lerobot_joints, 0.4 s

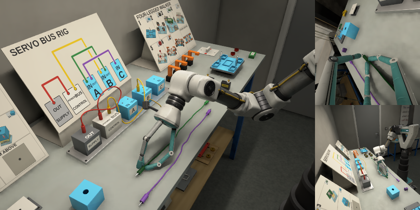R joints 31 7 -46 113 48 -77 161, 502 226 11, 11 76 -64, -9 -63 -77, 19, tips 0 -30 200, 8 4 196, -9 4 196. Torso joints 326. Base. Camera 215 674 610, 39 -72 -57, -88 -47 -1
{"j1.pos": 31.3, "j2.pos": 7.2, "j3.pos": -46.4, "j4.pos": 113.0, "j5.pos": 47.5, "j6.pos": -77.2, "j7.pos": 161.2, "grip.pos": 11, "thumb_x.pos": 0.0, "thumb_y.pos": -29.6, "thumb_z.pos": 199.8, "index_x.pos": 8.4, "index_y.pos": 3.8, "index_z.pos": 196.2, "middle_x.pos": -8.5, "middle_y.pos": 4.0, "middle_z.pos": 195.8, "t1.pos": 326.1, "forward.pos": 0.0, "left.pos": 0.0, "turn_left.pos": 0.0}

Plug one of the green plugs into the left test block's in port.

{"j1.pos": 31.2, "j2.pos": 7.2, "j3.pos": -46.4, "j4.pos": 112.9, "j5.pos": 47.4, "j6.pos": -77.2, "j7.pos": 161.2, "grip.pos": 3, "thumb_x.pos": 0.0, "thumb_y.pos": -35.6, "thumb_z.pos": 199.6, "index_x.pos": -1.5, "index_y.pos": 0.7, "index_z.pos": 192.7, "middle_x.pos": -0.5, "middle_y.pos": 2.3, "middle_z.pos": 193.3, "t1.pos": 326.0, "forward.pos": 0.1, "left.pos": -0.1, "turn_left.pos": 0.0}
